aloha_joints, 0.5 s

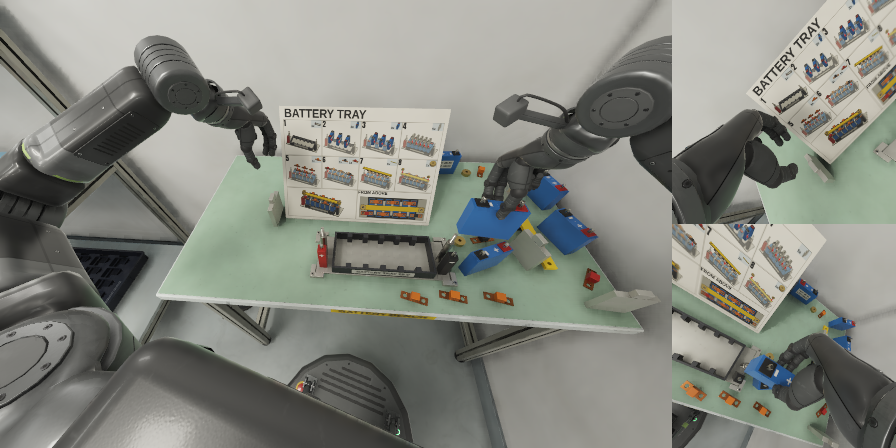R joints 87 39 -62 105 75 -103 50, 466 -155 207, -31 -6 -95, 94 16 -31, 22, tips 14 27 124, 24 64 125, 3 64 126, -10 43 56, -22 42 51. L joints 76 74 -52 118 71 -83 40, 456 341 216, 0 0 -100, -100 0 0, 36, tips 15 -21 124, 24 -72 125, 6 -72 126, -10 -40 66, -21 -39 59. Torso joints 264. Base. Head 20 48. Camera 98 27 527, 57 22 -79, 33 -94 -2
[1.326, 1.296, -0.903, 2.061, 1.245, -1.447, 0.699, 0.37, 0.015, -0.021, 0.124, 0.024, -0.072, 0.125, 0.006, -0.072, 0.126, -0.010, -0.040, 0.066, -0.021, -0.039, 0.059, 1.523, 0.687, -1.089, 1.833, 1.313, -1.794, 0.873, 0.23, 0.014, 0.027, 0.124, 0.024, 0.064, 0.125, 0.003, 0.064, 0.126, -0.010, 0.043, 0.056, -0.022, 0.042, 0.051, 0.264, 0.000, 0.000, 0.000, 0.341, 0.846]

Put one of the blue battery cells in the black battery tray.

[1.326, 1.296, -0.903, 2.062, 1.246, -1.447, 0.700, 0.37, 0.015, -0.022, 0.124, 0.024, -0.072, 0.126, 0.006, -0.072, 0.126, -0.010, -0.040, 0.065, -0.021, -0.039, 0.059, 1.781, 0.516, -1.356, 1.765, 1.418, -1.781, 1.396, 0.08, 0.017, 0.063, 0.108, 0.021, 0.044, 0.117, 0.005, 0.043, 0.115, -0.010, 0.043, 0.056, -0.021, 0.041, 0.051, 0.264, 0.000, 0.000, 0.000, 0.341, 0.846]
